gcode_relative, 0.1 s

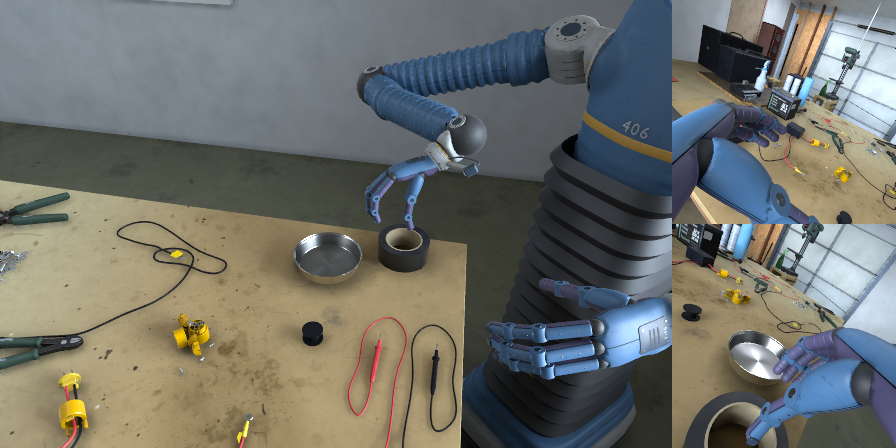R 583 -193 98, 38 13 -92, 82 -51 27, 62, tips 15 2 143, 23 79 143, 6 79 142, -10 81 137. L 729 242 294, 27 -87 -40, -96 -25 -12, 116, tips 15 27 139, 23 -111 142, 6 -111 142, -11 -111 137. Camera 1155 482 749, -42 -68 -60, -85 53 0

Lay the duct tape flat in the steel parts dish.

T1 G91 G1 X5.1 Y-1.0 Z-7.5 A0.0 B0.0 C0.0 S57.9
T1 M100 (thumb) -0.1 2.1 0.0
T1 M100 (index) 0.0 -4.2 0.0
T1 M100 (middle) 0.0 -4.2 0.0
T1 M100 (ring) 0.0 -3.2 0.0
T2 G91 G1 X-0.2 Y0.5 Z0.0
